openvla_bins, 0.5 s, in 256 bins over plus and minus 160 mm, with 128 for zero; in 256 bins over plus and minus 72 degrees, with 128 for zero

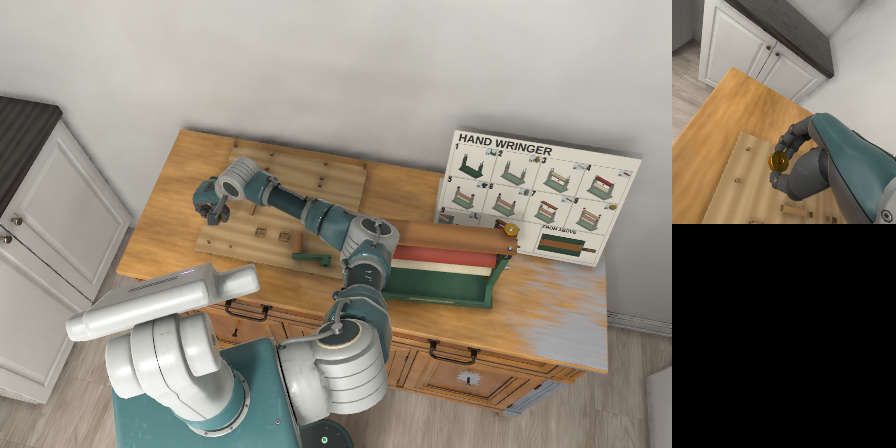R -295 -20 1315, 4 51 86, -92 -32 23, 22, tips 15 27 124, 23 64 125, 6 62 124, -10 42 57, -22 42 51. Base. Camera 1256, -2 -48 -88

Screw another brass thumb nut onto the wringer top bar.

161 119 92 125 110 96 19 128 128 128 128 128 128 128 128 128 128 128 128 128 128 128 128 128 128
